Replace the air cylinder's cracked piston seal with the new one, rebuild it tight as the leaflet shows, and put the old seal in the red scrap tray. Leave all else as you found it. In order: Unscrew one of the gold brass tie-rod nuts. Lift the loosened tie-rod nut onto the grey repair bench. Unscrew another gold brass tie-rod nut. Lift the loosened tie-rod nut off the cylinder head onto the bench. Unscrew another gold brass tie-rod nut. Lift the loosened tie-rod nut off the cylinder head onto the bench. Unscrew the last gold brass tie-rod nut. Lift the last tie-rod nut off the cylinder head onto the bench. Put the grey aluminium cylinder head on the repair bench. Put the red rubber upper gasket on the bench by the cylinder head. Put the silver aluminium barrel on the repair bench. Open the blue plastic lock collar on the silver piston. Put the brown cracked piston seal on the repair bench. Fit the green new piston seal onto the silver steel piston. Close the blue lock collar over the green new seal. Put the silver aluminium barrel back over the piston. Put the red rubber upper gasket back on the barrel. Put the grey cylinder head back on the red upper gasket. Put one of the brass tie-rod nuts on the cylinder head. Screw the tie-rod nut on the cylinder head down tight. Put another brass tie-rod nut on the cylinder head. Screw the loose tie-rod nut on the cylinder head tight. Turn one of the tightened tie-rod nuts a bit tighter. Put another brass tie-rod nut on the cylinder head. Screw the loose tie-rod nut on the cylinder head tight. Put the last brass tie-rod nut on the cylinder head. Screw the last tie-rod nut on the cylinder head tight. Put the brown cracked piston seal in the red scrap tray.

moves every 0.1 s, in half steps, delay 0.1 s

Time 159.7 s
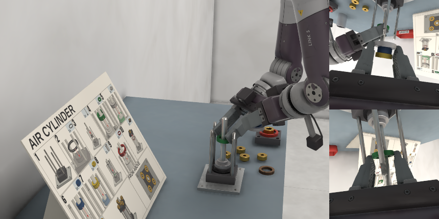C520 R533628551430557456553500415038e586525573 L548609530457558569415501447037e566507493

R503556500
R503538500500500500500
R501518499
hold
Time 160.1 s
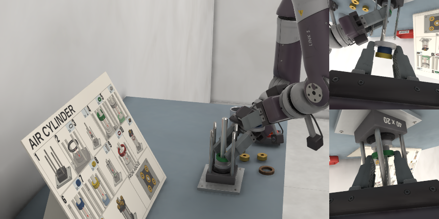C520 R533638551430557456553500415038e584537574 L548609530457558569415501447037e566507493

R500504497
R499504499
R497506497
R499508499
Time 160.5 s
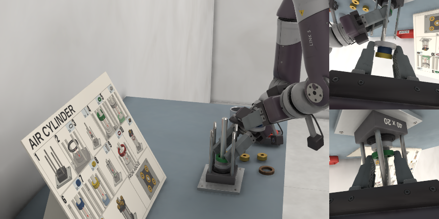C520 R533639551430556456553500415038e584538574 L549609530457558569415501447037e566507493

R501508499
R503508500
R503508500501500499510
R503506500501500499504
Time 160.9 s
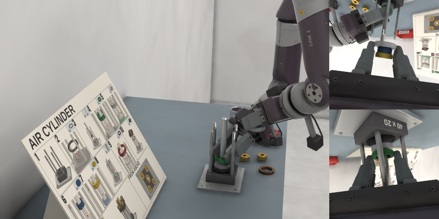C520 R533639550430556455554500416038e584539574 L548609529457558569415501447037e566507493

hold
R503502500
hold
hold
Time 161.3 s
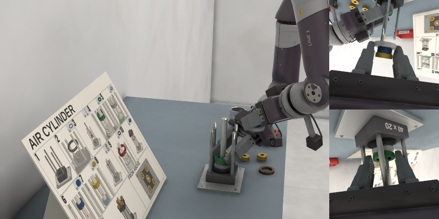C520 R533640551430556456554500416042e584539574 L548609530457558569415501447037e566507493

hold
hold
hold
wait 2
R503494500
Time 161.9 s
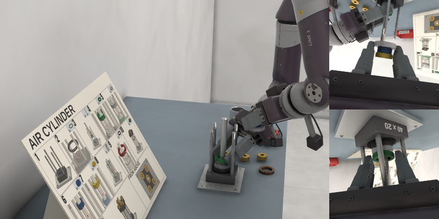C520 R533640551430557456554500416042e584539574 L548609530457558569415501447037e566507493

R504490502
R504490502
hold
hold
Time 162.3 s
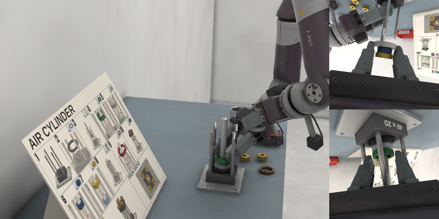C520 R533639551430557456554500416042e584538574 L548609530457558569415501447037e566507493

R501500499500500500460
R501500499500500500460
R500498500501500501490
R501498499501500501490
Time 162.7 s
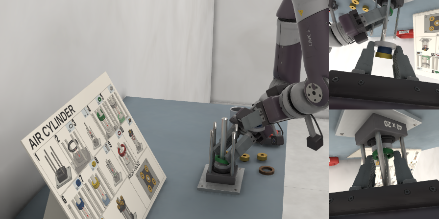C520 R534639551430557456554500416037e584538574 L548609530457558569415501447037e566507493

R501496499500500500490
R500492500
R500490500
R497492497
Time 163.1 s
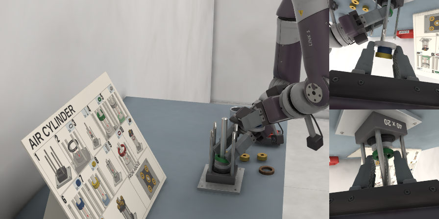C520 R534638551431557456554500416037e584537574 L548609530457558569415501447037e566507493

R495496494
hold
hold
R496502496
R496504496
